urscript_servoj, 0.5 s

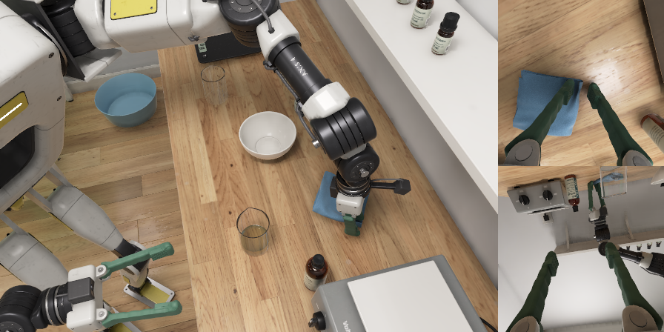R joints 42 29 -47 135 0 -35 30, 513 6 191, 70 72 -2, -72 70 0, 90. L joints 128 26 -123 65 -63 12 -39, 728 359 19, 15 6 -99, 18 -98 -3, 26. Torso joints 452. Camera 792 -105 828, -36 48 -80, 85 53 -6
servoj([0.7340, 0.5102, -0.8179, 2.3611, -0.0029, -0.6046, 0.5280]) # right
rq_move(70) # right
servoj([2.2312, 0.4624, -2.1412, 1.1292, -1.1081, 0.2034, -0.6770]) # left
rq_move(202) # left
set_torso([0.452])

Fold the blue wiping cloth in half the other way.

servoj([2.2586, 0.4709, -2.1328, 1.1460, -1.1326, 0.2108, -0.6768]) # left
rq_move(201) # left
